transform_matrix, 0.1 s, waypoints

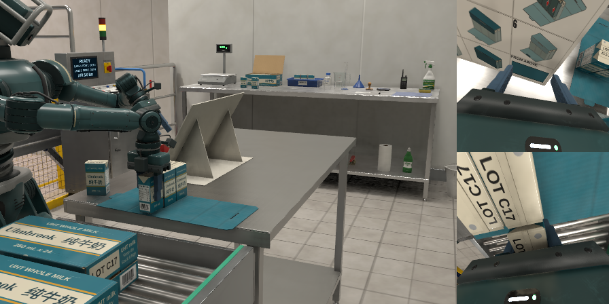R 554 -216 51, 0 0 -100, 95 -31 0, 40. L 488 169 158, 63 -11 -77, -17 -99 0, 78. Base. Camera 945 -1456 471, -13 96 -23, 99 14 0
right matrix: 0.314 0.950 -0.001 0.554 0.950 -0.314 -0.001 -0.216 -0.002 -0.001 -1.000 0.051; gripper: 0.040
left matrix: 0.757 -0.170 0.631 0.488 -0.133 -0.985 -0.106 0.169 0.640 -0.004 -0.769 0.158; gripper: 0.078
base: 0.000 0.000 0.000

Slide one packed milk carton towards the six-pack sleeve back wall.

right matrix: 0.315 0.949 0.001 0.554 0.949 -0.315 -0.001 -0.212 -0.001 0.001 -1.000 0.051; gripper: 0.036
left matrix: 0.757 -0.170 0.631 0.487 -0.132 -0.985 -0.107 0.169 0.640 -0.003 -0.768 0.157
